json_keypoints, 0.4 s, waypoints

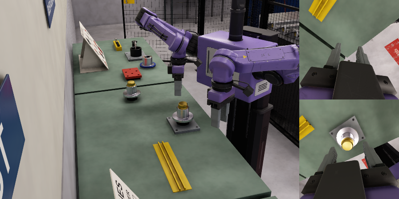R 351 -53 179, 0 0 -100, -70 -71 -1, 70. L 469 290 212, 0 0 -100, -98 -18 0, 42. Base. Camera 1215 911 766, -53 -73 -44, -80 60 -4
{"right": {"points": [350.7, -53.7, 298.9, 382.8, -21.5, 179.1, 319.8, -85.3, 178.7]}, "left": {"points": [469.2, 290.7, 331.9, 439.0, 284.8, 211.9, 499.7, 296.0, 211.9]}, "base": [0.0, 0.0, 0.000]}

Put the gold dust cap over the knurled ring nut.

{"right": {"points": [375.9, -146.6, 344.6, 407.4, -114.6, 224.6, 344.0, -178.0, 224.6]}, "left": {"points": [468.7, 288.2, 332.2, 438.5, 283.3, 212.1, 499.3, 294.2, 212.2]}}
